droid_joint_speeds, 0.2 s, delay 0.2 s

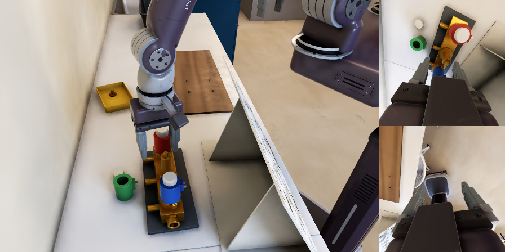R joints -6 23 25 95 0 37 6, 453 -146 217, 0 0 -100, 0 -100 0, 94. L joints 75 33 30 91 0 26 -94, 164 573 133, 0 0 -100, -32 -95 0, 59. Torso joints 786. Base. Camera -235 828 571, 59 -51 -63, -64 -77 2

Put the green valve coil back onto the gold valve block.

[0.01, 0.00, 0.00, 0.00, 0.00, 0.00, -0.01, 0.00, -0.06, 0.42, -0.22, -0.52, -0.02, 0.32, 2.11, 0.35, 0.000, 0.000, 0.000, 0.00]
